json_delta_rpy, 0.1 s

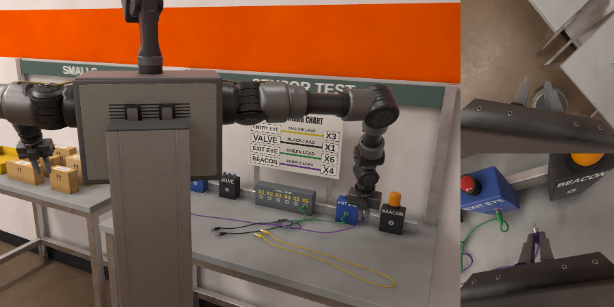R 285 -738 82, 29 -19 -94, -57 -82 0, 11. L 426 419 261, 34 -6 -94, -1 -100 6, 28. Base. Camera -1068 -71 760, 95 -12 -29, -12 -99 1

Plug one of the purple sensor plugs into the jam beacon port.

{"right": {"position": {"x": -0.8, "y": -1.2, "z": -1.0}, "grip": 0.00}}
